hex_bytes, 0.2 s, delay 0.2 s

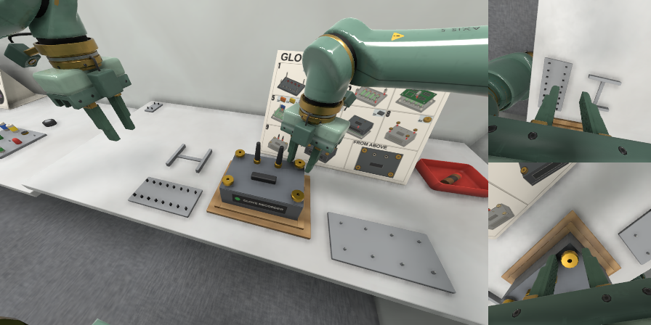R 132 269 275, 0 100 0, 72 0 -70, 37. L -261 192 294, 0 100 0, 27 0 96, 32. Base. Camera 1184, 0 70 71, 100 0 0

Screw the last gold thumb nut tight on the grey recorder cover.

7F88007FC8037F84FFA92800800800800800800B50800800800
